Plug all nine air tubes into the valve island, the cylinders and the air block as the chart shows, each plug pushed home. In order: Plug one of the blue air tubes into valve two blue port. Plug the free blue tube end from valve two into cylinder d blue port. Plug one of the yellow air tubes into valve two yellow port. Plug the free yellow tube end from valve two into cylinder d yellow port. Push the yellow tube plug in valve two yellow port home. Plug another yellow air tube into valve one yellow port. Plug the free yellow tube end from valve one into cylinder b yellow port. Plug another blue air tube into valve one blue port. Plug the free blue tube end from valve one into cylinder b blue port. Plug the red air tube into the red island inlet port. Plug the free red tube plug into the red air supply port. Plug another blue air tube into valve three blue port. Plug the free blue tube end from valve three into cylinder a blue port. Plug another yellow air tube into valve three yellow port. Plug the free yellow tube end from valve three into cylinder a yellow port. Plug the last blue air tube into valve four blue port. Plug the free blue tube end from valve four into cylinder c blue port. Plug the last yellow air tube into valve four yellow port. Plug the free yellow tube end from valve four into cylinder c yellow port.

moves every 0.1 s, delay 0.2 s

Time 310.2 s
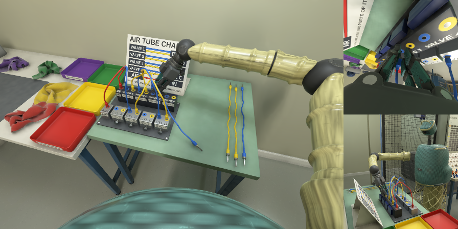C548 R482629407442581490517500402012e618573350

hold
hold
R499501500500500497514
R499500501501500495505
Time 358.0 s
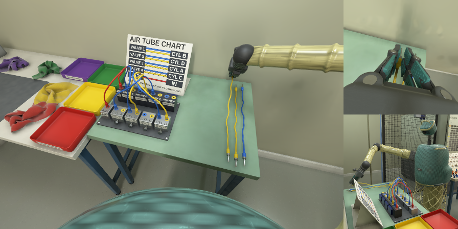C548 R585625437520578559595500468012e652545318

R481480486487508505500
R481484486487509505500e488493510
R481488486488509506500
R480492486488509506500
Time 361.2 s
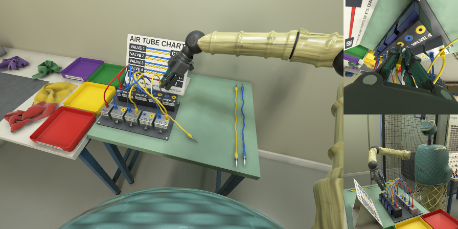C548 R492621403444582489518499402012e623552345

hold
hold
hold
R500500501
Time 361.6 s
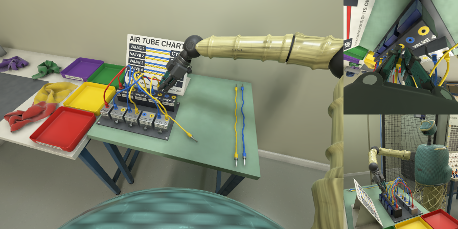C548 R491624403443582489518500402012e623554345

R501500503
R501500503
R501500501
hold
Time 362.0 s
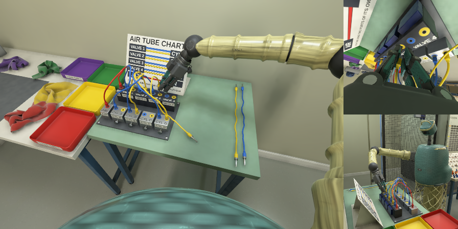C548 R491624404443582490518500402012e622554346

R500501499
R500503499
R500504500
R500504500
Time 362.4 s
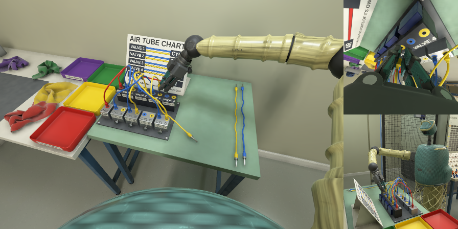C548 R491624404443582490518500402012e623554346

R500504500
R500505500
R500505501
R500505501
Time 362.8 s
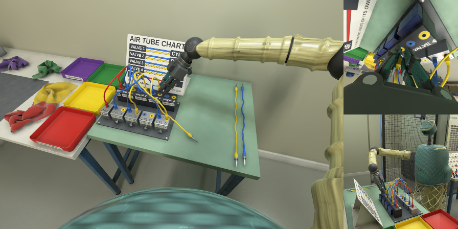C548 R491626404443582489518500402012e623555346

R501505501
R501505501e502505500
hold
R500499500e499496500
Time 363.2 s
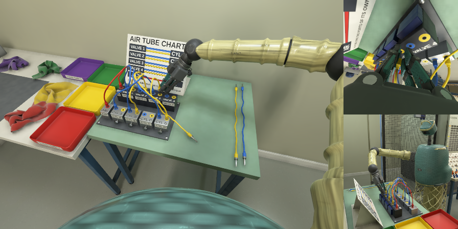C548 R491628405443581489518499402012e623556346

hold
hold
hold
hold
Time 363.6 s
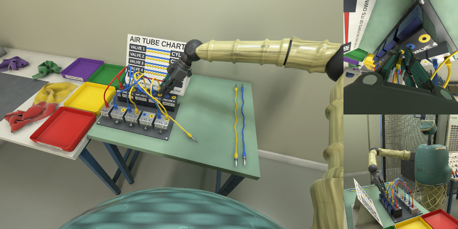C548 R491629404443582489518500402012e623557346

hold
R500498500501500497515
R500498500502500494505
R499497500502500490500
R499498500502500487500
R498497500503500486500
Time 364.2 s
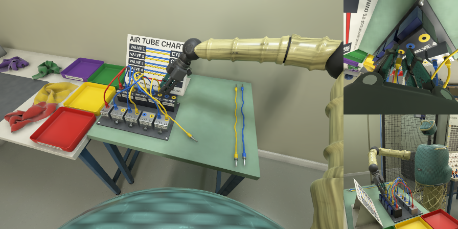C548 R491628404447584490518500402026e621554347

R498497499503500485500
R499496499503500485500
R498497499503500486500
R498498499502500488500
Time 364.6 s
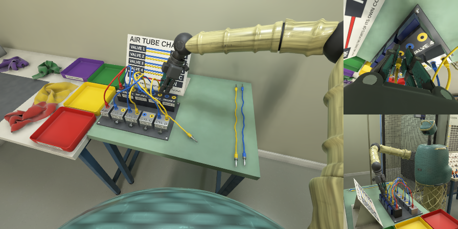C548 R491627404465593494518500402017e611542349

R498498499501500491500
R499498500
hold
hold
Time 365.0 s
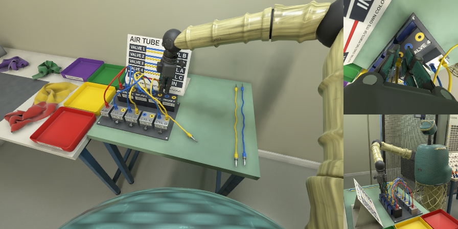C548 R491626404481598497518500402017e602533350

hold
hold
R500501499
R500501499
hold
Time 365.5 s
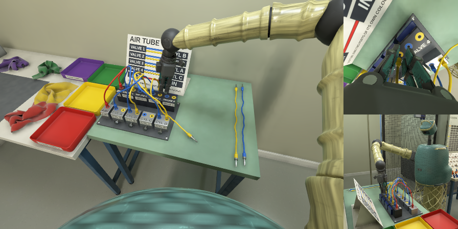C548 R490626404482598497518500402017e601532350

hold
R499500500500500499482
hold
hold
hold
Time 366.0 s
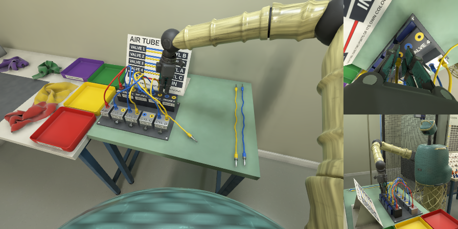C548 R490626404483598497518500402014e600532350

hold
hold
hold
hold
R501499500
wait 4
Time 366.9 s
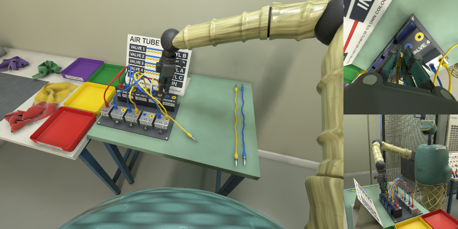C548 R490626404483598497518500402012e600532350

R500501500
R500502500
R500504500
R500506499
R500506499
R500506499
R499508500
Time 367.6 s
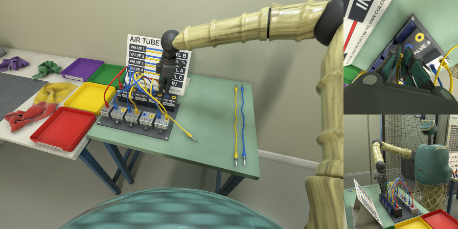C548 R490627404482598497518500402012e600533351

R499509500
R499510500
R500510500
R500510500
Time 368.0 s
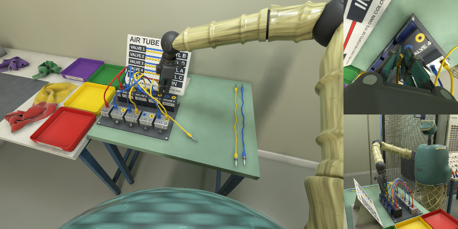C548 R490629404482598497518500402012e600533351

R499510500
R499509499
hold
hold
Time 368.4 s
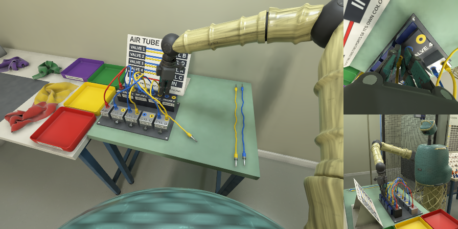C548 R490630404482598497518500402012e600534352

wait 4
R499505499500500499500
R499503499
R499500499
R499497499
R499496499
hold
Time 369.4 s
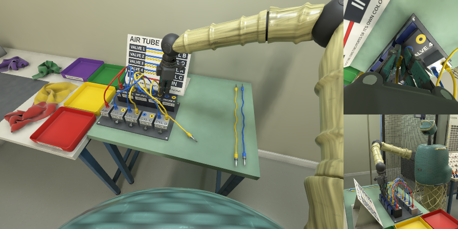C548 R490630404482598497518500402012e600534351

hold
hold
hold
R499497499500500501515
R499497499500500501511
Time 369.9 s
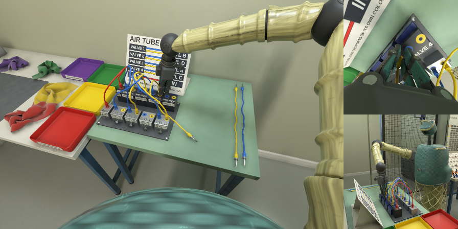C549 R490630404484599497518500402012e599533351

hold
R501501500
hold
hold
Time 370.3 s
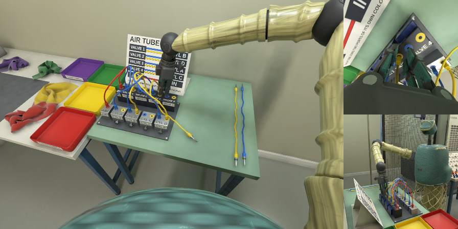C548 R490629404483598498518501402023e600533351

hold
hold
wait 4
R501496500500500500507
R503492501
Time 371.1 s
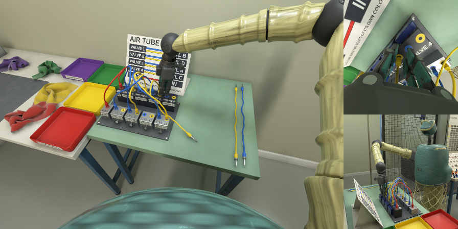C548 R490630404483598497518500402023e600533351

R508484502500500499500
R514479503500500498500
R519474503501499497500
R523474503501497496500
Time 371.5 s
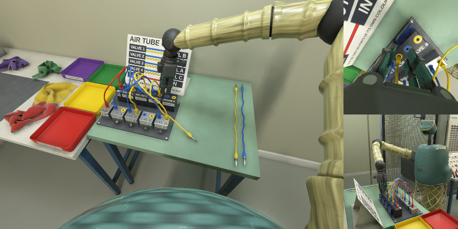C548 R493625405483599497518500402030e601531350

R523478503501491495500
R520484504501485496500
R516489504500482497500
R513492503500482497500
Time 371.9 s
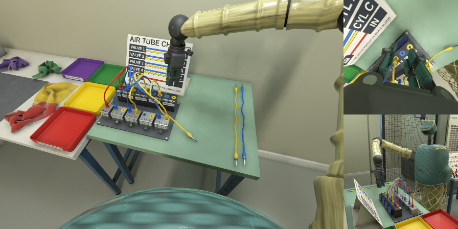C548 R503614406489599498527501404030e606525345

R509494503501482497500
R506495504501482498500e502505501
R506495504501482498500
R507496503501482498500
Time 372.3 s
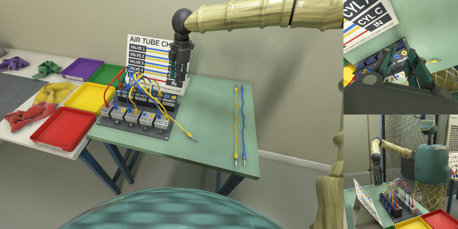C548 R508611408494600497552500415030e609526344

R505496502501482499500
R504496502501482499500
R505497502501483499500
R505498501501483499500
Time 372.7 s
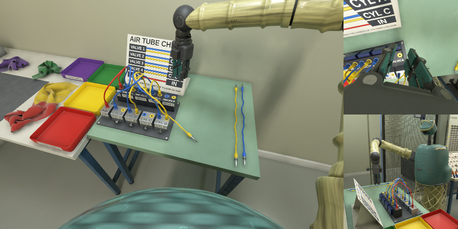C548 R511609409497600497574500432030e610527345

R504498500502482499500
R504498500502482499500
R505499500502482499500
R505499499501482499500e507506499
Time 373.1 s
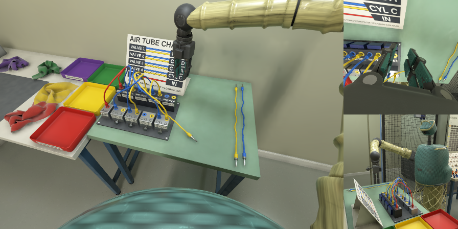C548 R513608409499600498589500455030e611528344

R505499498501482499500
R506500497502482500500
R506501495502483500500
R506500493502483500500
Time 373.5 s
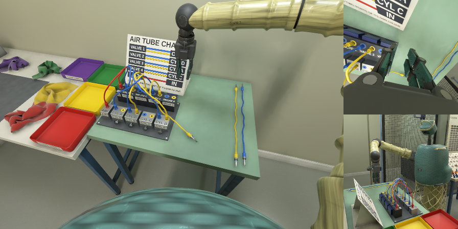C548 R515608409500600500598500481030e614530344

R505500492502482500500
R505499491502482500500
R505500489502482500500
R506500488501482500500
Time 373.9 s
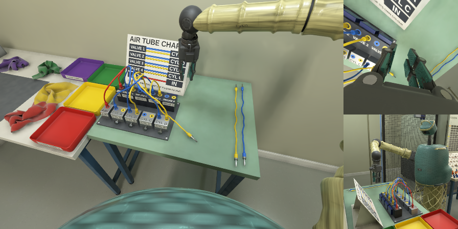C548 R518608406499600504600500508030e618531341

R506501488501482500500
R506501488501483501500
R505501487501482501500e515508493
R504501486501482501500
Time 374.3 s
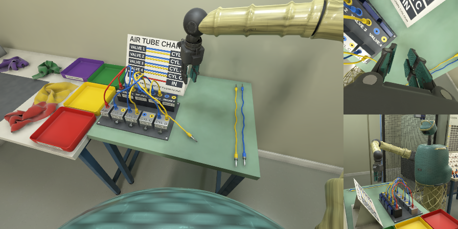C548 R520608401498600506594500535030e624532338

R504501485502482501500
R504501484502482501500
R504500484501482501500
R504500484501483501500
